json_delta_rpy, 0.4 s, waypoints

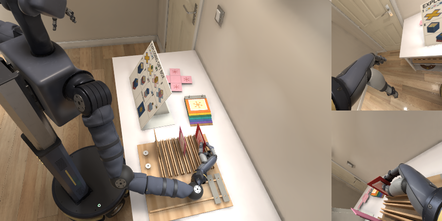R 384 -553 100, 58 82 0, 81 -58 7, 0, tips 15 39 124, 23 53 125, 7 53 125, -10 40 61, -21 40 55. L 317 374 342, 0 0 -100, -100 0 0, 96, tips 15 12 123, 21 -106 124, 4 -106 125, -13 -107 122, -28 -104 102. Base. Camera -168 -729 1002, 50 38 -78, 66 -75 6

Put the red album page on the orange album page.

{"right": {"position": {"x": 0.2, "y": 0.0, "z": 16.6}, "thumb": {"thumb_x": 1.9, "thumb_y": 21.7, "thumb_z": -9.2}, "index": {"index_x": -1.1, "index_y": -8.1, "index_z": -3.6}, "middle": {"middle_x": -2.2, "middle_y": -11.1, "middle_z": -6.0}, "ring": {"ring_x": 0.0, "ring_y": 1.0, "ring_z": -3.4}, "little": {"little_x": -0.1, "little_y": 1.0, "little_z": -2.3}}, "left": {"position": {"x": -0.2, "y": 0.2, "z": -0.2}}, "base": {"forward": 0.0, "left": -0.1, "turn_left": 0.0}}
